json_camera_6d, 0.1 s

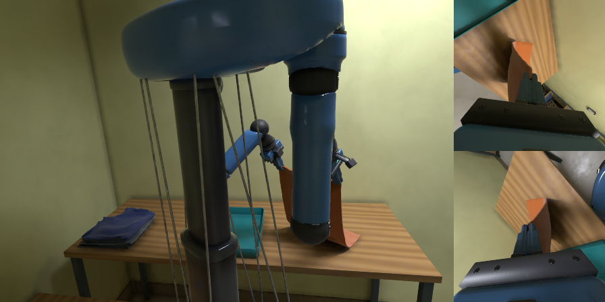R 407 107 1039, 45 70 55, -61 69 -39, 3. L 234 68 1236, 47 70 54, 59 -70 40, 3. Base. Camera 746, -7 -96 -25
{"right": {"position": [0.407, 0.107, 1.039], "rotation": [0.655, 0.161, -0.738, -0.607, 0.694, -0.388], "gripper": 0.003}, "left": {"position": [0.234, 0.068, 1.236], "rotation": [-0.654, -0.133, 0.745, 0.595, -0.699, 0.397], "gripper": 0.003}, "base": [0.000, 0.000, 0.000]}

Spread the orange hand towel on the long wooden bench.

{"right": {"position": [0.409, 0.121, 1.042], "rotation": [0.655, 0.161, -0.738, -0.607, 0.693, -0.388], "gripper": 0.000}, "left": {"position": [0.234, 0.083, 1.239], "rotation": [-0.654, -0.133, 0.745, 0.595, -0.698, 0.398], "gripper": 0.000}, "base": [0.000, 0.000, -0.001]}
